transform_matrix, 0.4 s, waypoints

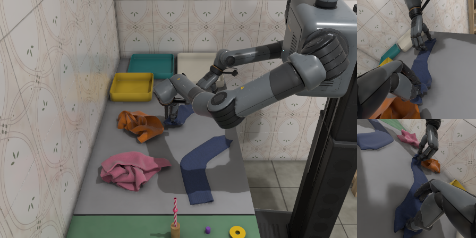R 396 -317 841, -1 0 -100, 82 58 0, 62, tips 17 7 124, 27 86 125, 6 86 125, -16 86 121. L 529 -116 873, 0 -2 -100, 3 100 -1, 0, tips 17 -41 123, 24 -54 125, 6 -54 125, -13 -47 121. Base. Camera 380 1099 1734, 8 -81 -58, -99 -10 0
right matrix: -0.579 0.815 -0.006 0.396 0.815 0.579 0.001 -0.317 0.005 -0.005 -1.000 0.841; gripper: 0.062; thumb: 0.017 0.007 0.124; index: 0.027 0.086 0.125; middle: 0.006 0.086 0.125; ring: -0.016 0.086 0.121
left matrix: -1.000 0.027 0.003 0.529 0.027 1.000 -0.015 -0.116 -0.003 -0.015 -1.000 0.873; gripper: 0.000; thumb: 0.017 -0.041 0.123; index: 0.024 -0.054 0.125; middle: 0.006 -0.054 0.125; ring: -0.013 -0.047 0.121
base: 0.000 0.000 0.000

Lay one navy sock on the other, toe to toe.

right matrix: -0.579 0.815 -0.006 0.396 0.815 0.579 0.001 -0.317 0.005 -0.004 -1.000 0.836; thumb: 0.017 0.008 0.123; index: 0.027 0.085 0.125; ring: -0.017 0.086 0.121
left thumb: 0.021 -0.066 0.110; index: 0.023 -0.037 0.117; middle: 0.006 -0.045 0.120; ring: -0.013 -0.048 0.121
